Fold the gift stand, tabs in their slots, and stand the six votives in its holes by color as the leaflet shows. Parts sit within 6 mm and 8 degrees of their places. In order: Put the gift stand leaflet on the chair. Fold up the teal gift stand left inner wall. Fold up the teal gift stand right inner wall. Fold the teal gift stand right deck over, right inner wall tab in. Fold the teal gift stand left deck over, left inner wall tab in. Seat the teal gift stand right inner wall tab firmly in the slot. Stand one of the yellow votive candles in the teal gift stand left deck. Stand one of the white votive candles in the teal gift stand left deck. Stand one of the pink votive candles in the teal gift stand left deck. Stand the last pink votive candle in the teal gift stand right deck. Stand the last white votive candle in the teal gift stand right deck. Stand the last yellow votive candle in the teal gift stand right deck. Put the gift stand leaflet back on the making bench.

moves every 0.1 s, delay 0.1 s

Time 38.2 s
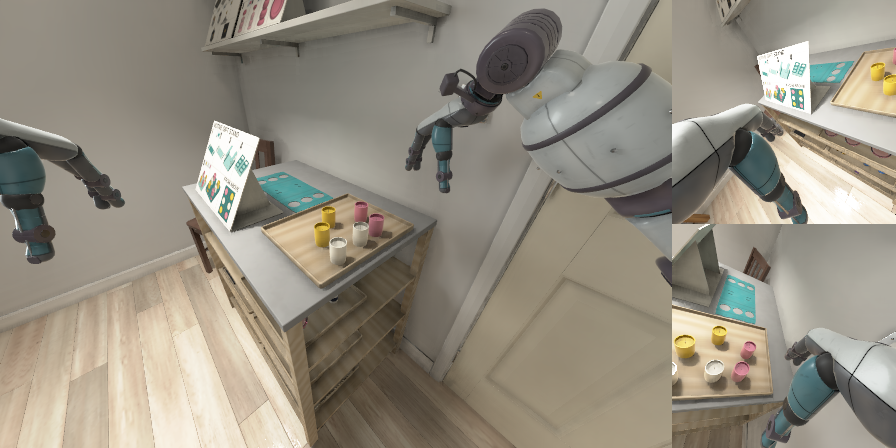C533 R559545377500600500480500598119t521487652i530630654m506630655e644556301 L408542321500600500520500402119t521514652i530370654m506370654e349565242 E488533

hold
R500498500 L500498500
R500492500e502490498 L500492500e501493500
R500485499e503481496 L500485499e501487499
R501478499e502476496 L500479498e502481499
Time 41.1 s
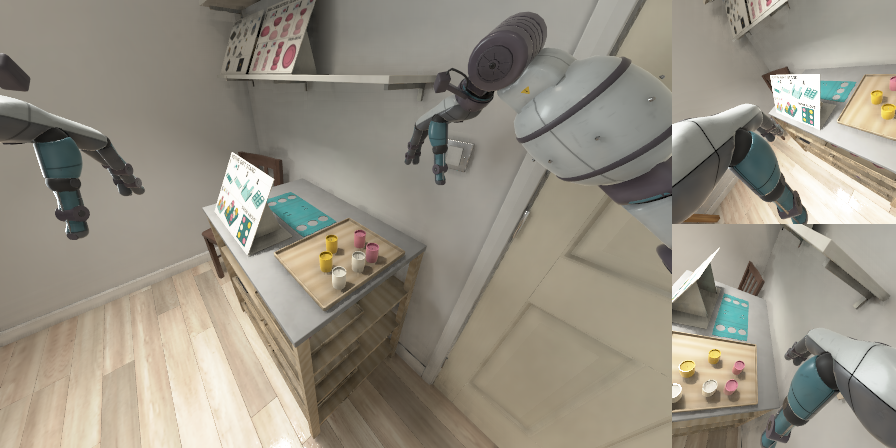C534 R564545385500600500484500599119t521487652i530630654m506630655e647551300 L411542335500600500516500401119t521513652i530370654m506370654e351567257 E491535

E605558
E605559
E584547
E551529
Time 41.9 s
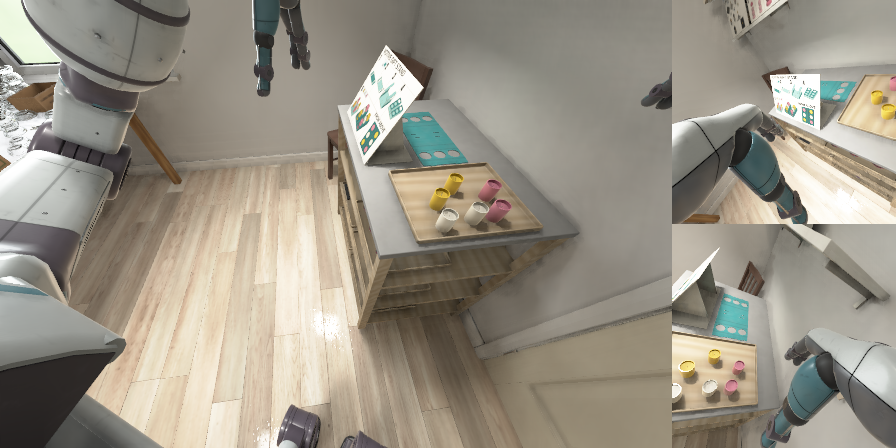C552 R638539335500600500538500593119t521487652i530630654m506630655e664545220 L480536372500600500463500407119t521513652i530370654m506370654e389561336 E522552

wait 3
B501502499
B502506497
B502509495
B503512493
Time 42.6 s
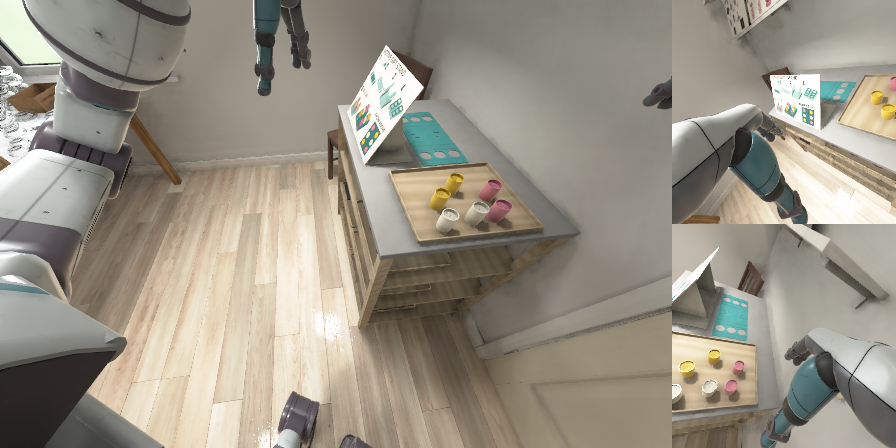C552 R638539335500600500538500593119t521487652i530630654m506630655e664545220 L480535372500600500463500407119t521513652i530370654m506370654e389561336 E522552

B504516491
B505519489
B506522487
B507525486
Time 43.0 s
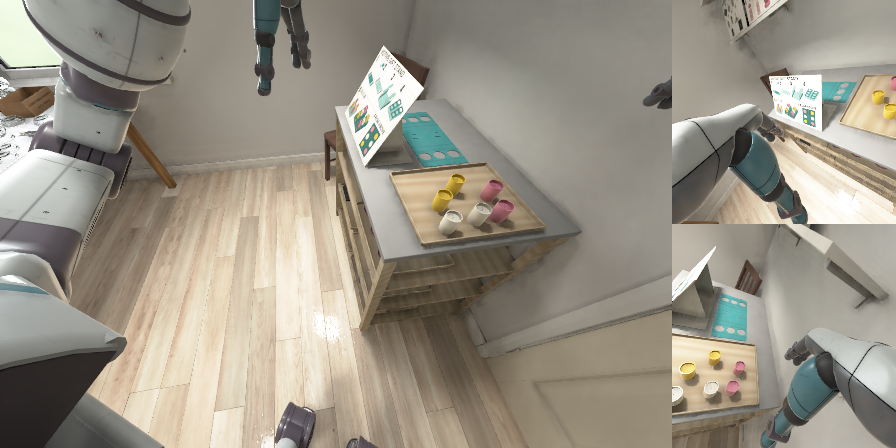C552 R638539335500600500538500593119t521487652i530630654m506630655e665545220 L480535372500600500463500407119t521514652i530370654m506370654e389561335 E522552

B508527484
B509530483
B509532482
B510534481
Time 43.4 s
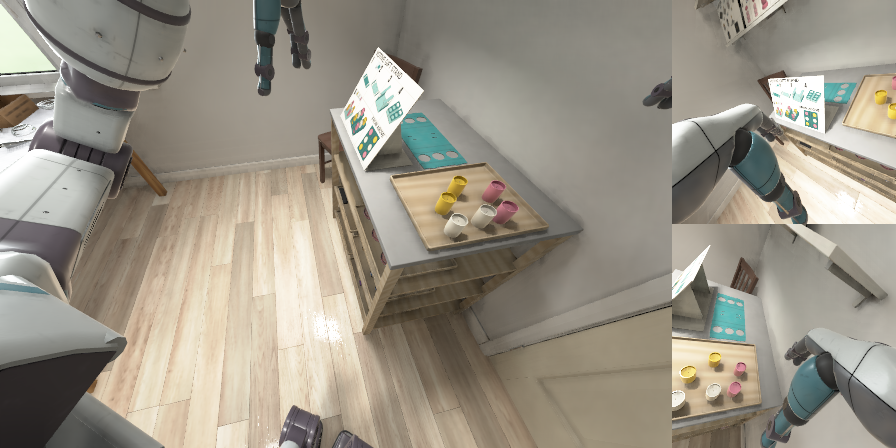C552 R638539335500600500538500593119t521487652i530630654m506630655e664545220 L480535372500600500463500407119t521513652i530370654m506370654e389561336 E522552

B510535480
B511536479
B511537478
B511538478
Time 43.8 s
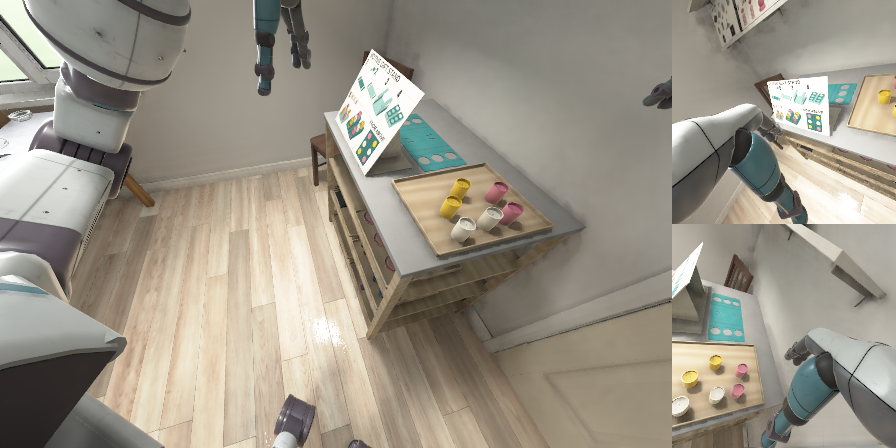C552 R638539335500600500538500593119t521487652i530630654m506630655e666545220 L480535372500600500463500407119t521514652i530370654m506370654e390561334 E522552

B511539478
B511539478
B511539478
B511538478
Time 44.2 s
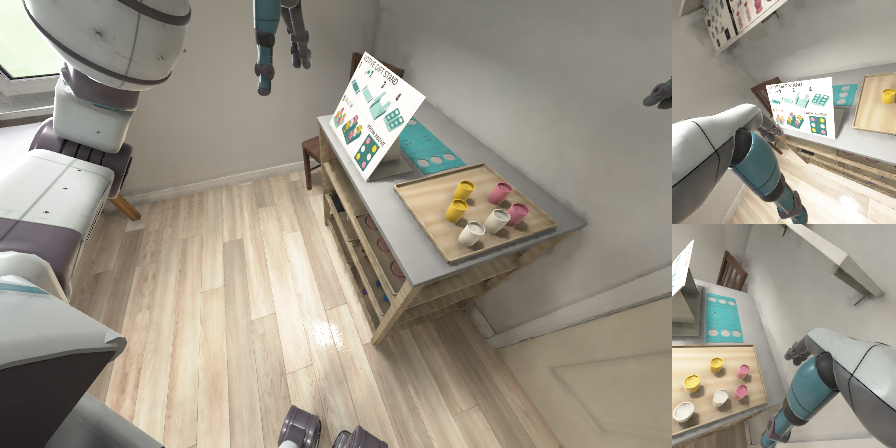C552 R638539335500600500538500593119t521487652i530630654m506630655e666545220 L480536372500600500463500407119t521513652i530370654m506370654e390560334 E522552

B511538478
B511536479
B510535480
B510533481
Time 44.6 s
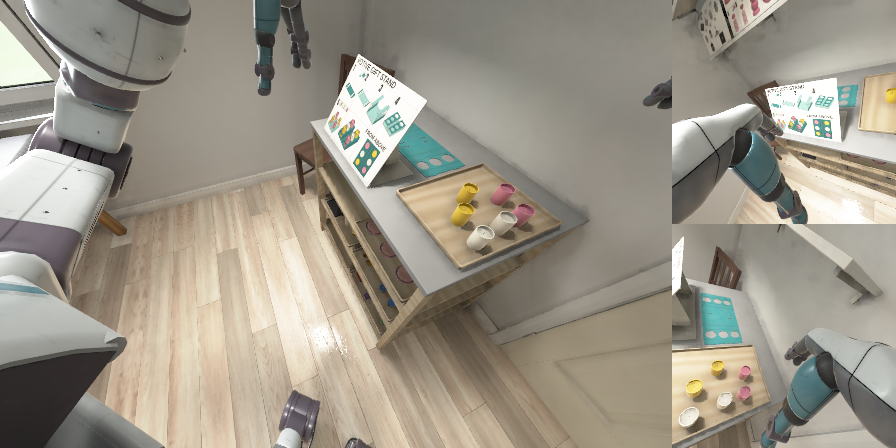C552 R638539335500600500538500593119t521487652i530630654m506630655e664545220 L480536372500600500463500407119t521513652i530370654m506370654e389560336 E522552

B509531482
B508529484
B507527485
B507524486
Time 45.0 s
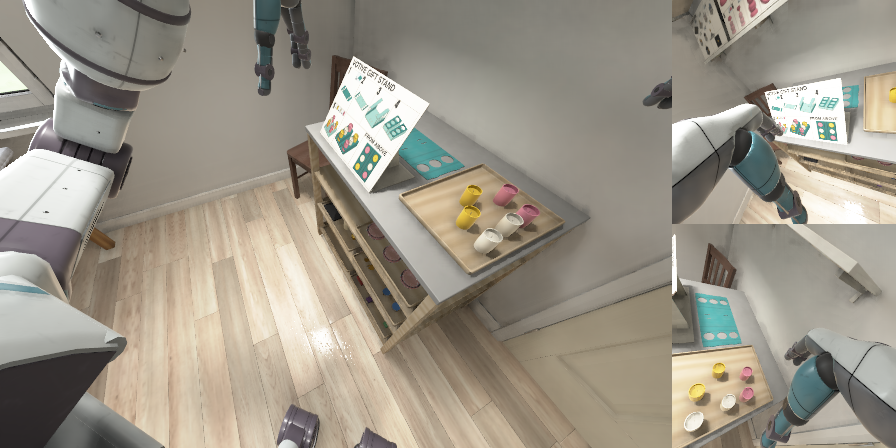C552 R638539335500600500538500593119t521487652i530630654m506630655e664545220 L480536372500600500463500407119t521513652i530370654m506370654e389560336 E522552

B506521488
L501500500 B505518490
B504515491
B504512493
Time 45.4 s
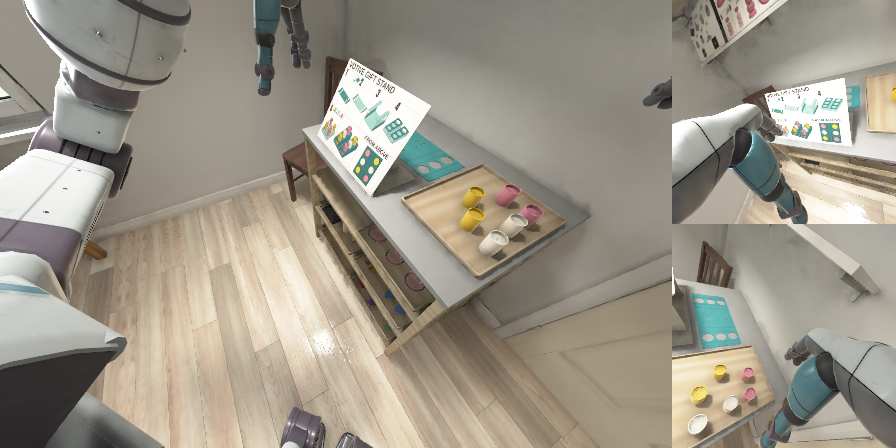C552 R638539335500600500538500593119t521487652i530630654m506630655e664545220 L480536372500600500463500407119t521513652i530370654m506370654e389561336 E522552

B503509495
hold
B500502499
B500502499
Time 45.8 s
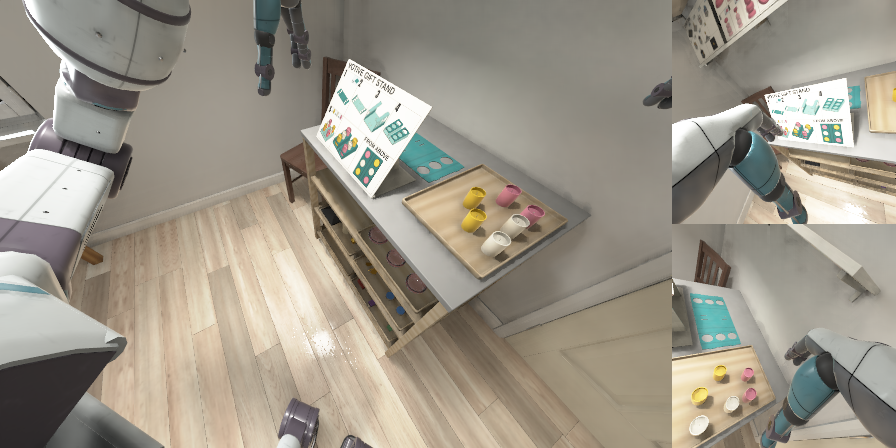C552 R638539335500600500538500593119t521487652i530630654m506630655e665545220 L480536372500600500463500407119t521513652i530370654m506370654e390561336 E522552

B501504498
B503506496
B504509495
B505511494
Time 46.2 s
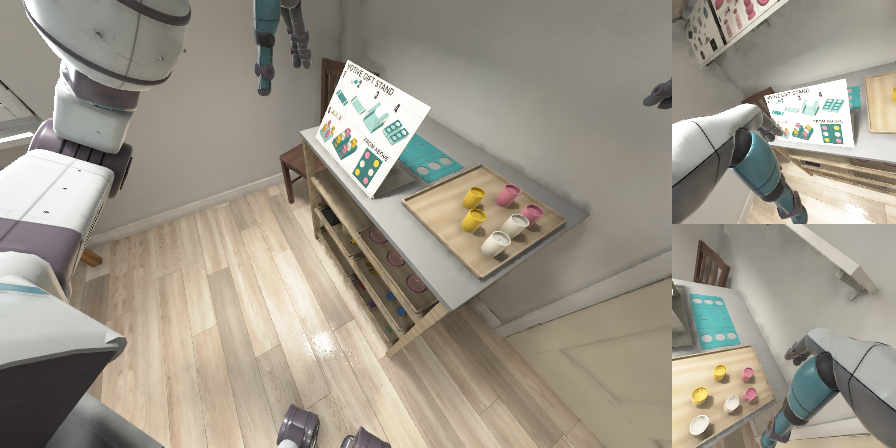C552 R638539335500600500538500593119t521487652i530630654m506630655e664545221 L480535372500600500463500407119t521513652i530370654m506370654e389561336 E522552

B506514493
B507516491
B507518490
B508520489
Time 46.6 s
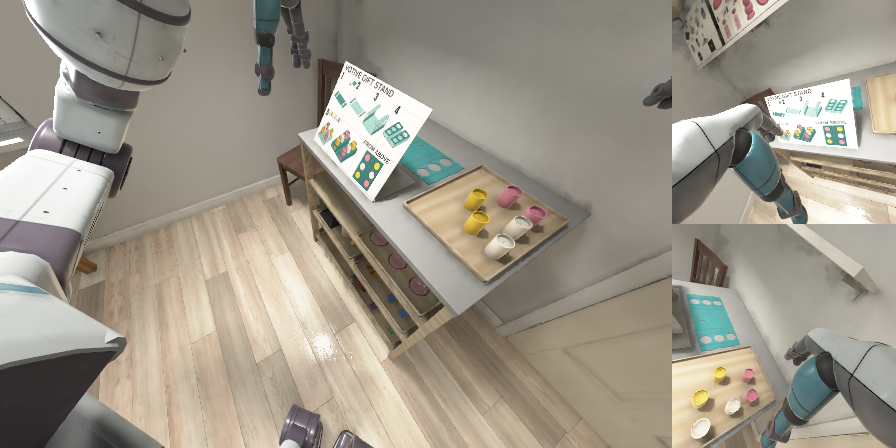C552 R638539335500600500538500593119t521487652i530630654m506630655e665545220 L480535372500600500463500407119t521513652i530370654m506370654e389561335 E522552

B509522488
B510524486
B511526485
B512528484
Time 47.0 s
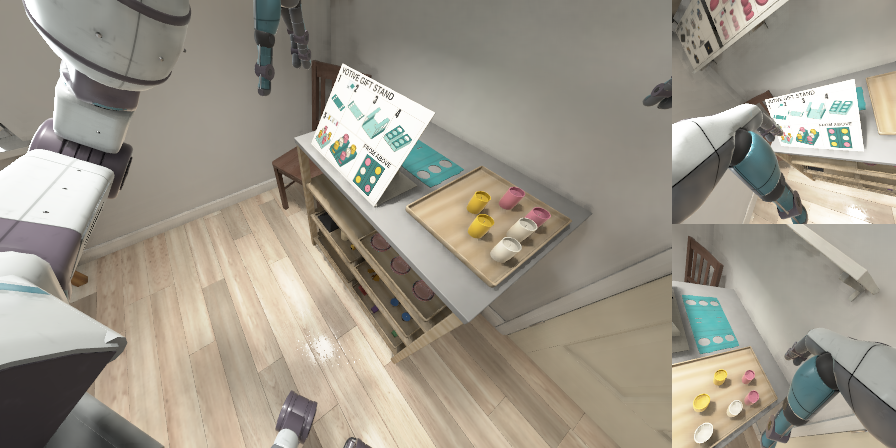C552 R638539335500600500538500593119t521487652i530630654m506630655e664545220 L480535372500600500463500407119t521513652i530370654m506370654e389561336 E522552

B513529484
B514531483
B514532482
B514534481
